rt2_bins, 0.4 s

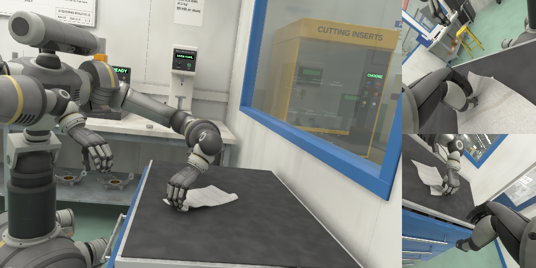R 484 0 118, 16 7 -98, 91 37 18, 48, tips 13 9 105, 18 70 105, 3 70 105, -10 70 102, -23 72 92. L 607 186 15, 0 -1 -100, 13 99 -1, 13, tips 13 -24 105, 18 -49 105, 3 -49 106, -11 -46 102, -23 -52 92. Camera 1139 -380 383, -63 75 -20, 75 65 12

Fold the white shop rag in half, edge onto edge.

0 128 128 128 128 128 128 102 128 128 128 128 128 128 128 128 128 128 128 128 128 128 128 128 130 127 128 128 128 255 128 123 128 128 132 128 129 132 129 128 132 128 128 134 127
